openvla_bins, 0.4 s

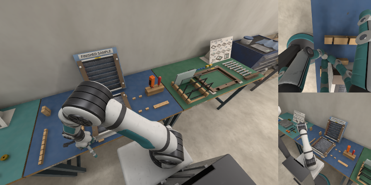R -365 372 749, 0 65 76, 49 -66 56, 14, tips 0 -14 147, 106 -34 135, 9 12 146, -9 13 146, -106 -34 135. Base. Camera 845, 0 -64 -76

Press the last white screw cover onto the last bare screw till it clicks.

128 116 114 128 128 128 19 128 128 128 128 128 128 128 128 128 128 128 128 128 128 128 128 128 128
